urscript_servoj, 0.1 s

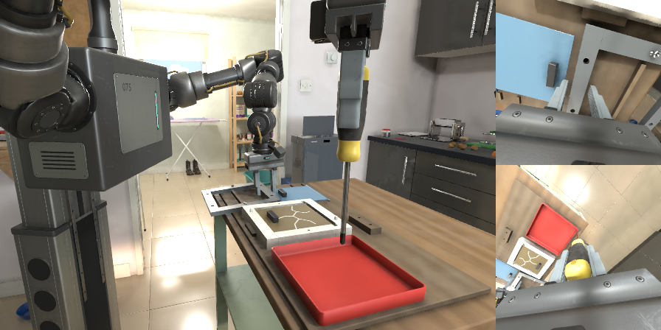R joints 141 28 -137 85 -78 45 -32, 545 -344 1196, 0 0 -100, -26 -96 0, 32. L joints 108 23 -116 128 -68 -1 125, 425 178 935, 7 3 -100, -91 -40 -7, 39. Torso joints 730. Base. Camera 474 -670 1216, -12 97 -23, 99 12 0
servoj([2.4692, 0.4854, -2.3898, 1.4835, -1.3635, 0.7815, -0.5522]) # right
rq_move(180) # right
servoj([1.8907, 0.3984, -2.0219, 2.2335, -1.1864, -0.0167, 2.1864]) # left
rq_move(164) # left
set_torso([0.730])
set_base([0.000, 0.000, 0.0000])

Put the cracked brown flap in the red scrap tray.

servoj([2.4704, 0.4860, -2.3894, 1.4848, -1.3640, 0.7815, -0.5517]) # right
rq_move(254) # right
servoj([1.9035, 0.3988, -2.0139, 2.2409, -1.1904, -0.0028, 2.1943]) # left
set_base([0.000, 0.000, 0.0002])
